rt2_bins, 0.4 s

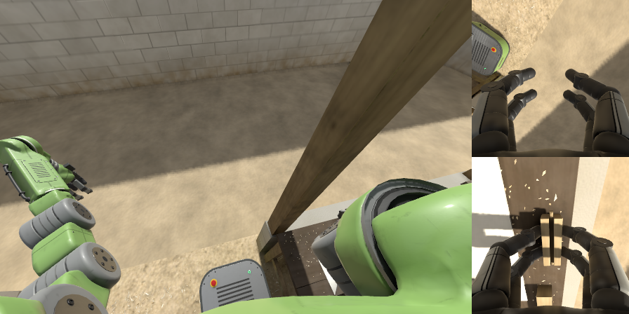R 212 -647 765, 0 0 -100, 100 2 0, 21, tips 19 -16 146, 18 21 146, -18 20 146, -18 -17 146. L 564 527 1041, -1 -1 -100, 81 58 -1, 42, tips 18 29 146, 18 -30 147, -18 -29 147, -18 29 147. Base. Head -14 53. Camera 106 -19 1674, 59 -15 -80, -24 -97 0

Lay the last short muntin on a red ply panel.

0 128 128 149 128 128 128 243 127 127 129 128 128 128 128 128 128 128 128 128 128 128 128 128 128 128 169 128 128 128 128 128 128 128 128 128 128 128 128 128 128 128 128 128
